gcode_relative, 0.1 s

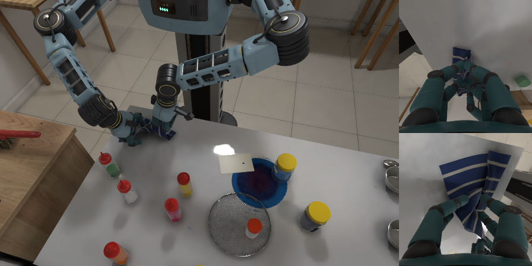R 438 -77 38, -39 12 -92, -92 -10 38, 18, tips 19 -2 128, 19 32 131, -19 32 131, -19 -32 131. L 406 21 74, -4 -24 -97, 99 -14 0, 0, tips 19 3 132, 19 -8 133, -19 -10 133, -19 4 133. Base. Camera 867 312 735, -56 -20 -80, -29 96 -4

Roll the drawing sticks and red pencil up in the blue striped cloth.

T1 G91 G1 X-4.6 Y-0.2 Z0.4 A0.3 B0.4 C0.2 S18.1
T2 G91 G1 X0.0 Y0.0 Z0.0 A0.0 B0.0 C0.0 S0.3
